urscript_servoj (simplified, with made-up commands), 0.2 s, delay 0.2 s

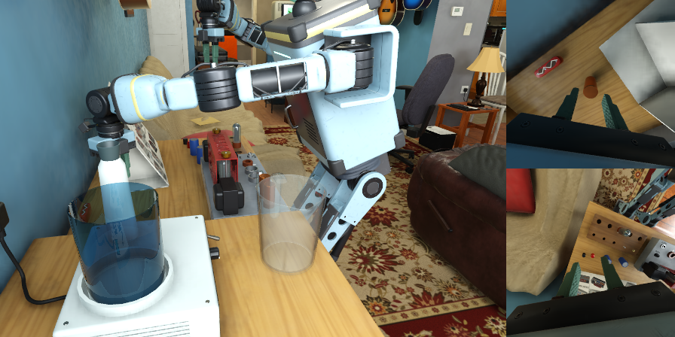R joints 132 78 -81 128 -68 110 -161, 330 -358 333, 0 0 -100, -57 82 0, 38. L joints 105 8 -97 43 -88 80 -10, 647 123 86, 0 0 -100, -71 -71 0, 44. Torso joints 449. Base. Camera 472 1053 496, -20 -89 -40, -98 21 1
right: servoj([2.3055, 1.3632, -1.4092, 2.2274, -1.1815, 1.9210, -2.8039])
right: rq_move(166)
left: servoj([1.8379, 0.1468, -1.6938, 0.7495, -1.5420, 1.3993, -0.1780])
left: rq_move(154)
set_torso([0.449])
set_base([0.000, 0.000, 0.0000])

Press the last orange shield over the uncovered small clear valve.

right: servoj([2.3047, 1.3634, -1.4096, 2.2265, -1.1822, 1.9206, -2.8049])
left: servoj([1.8192, 0.1338, -1.6970, 0.7192, -1.5471, 1.3820, -0.1943])
